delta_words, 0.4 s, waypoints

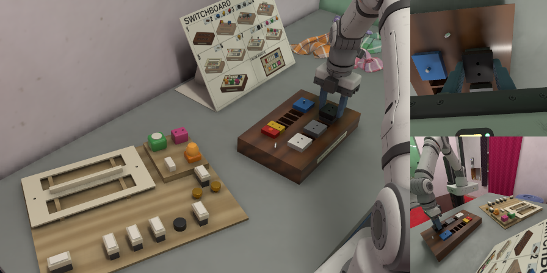R 344 707 1007, 0 100 0, 75 0 -66, 44. Base. Camera 788, -1 62 78, 100 1 0

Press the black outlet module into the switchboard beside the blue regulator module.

R down 23 close 12 B499500500
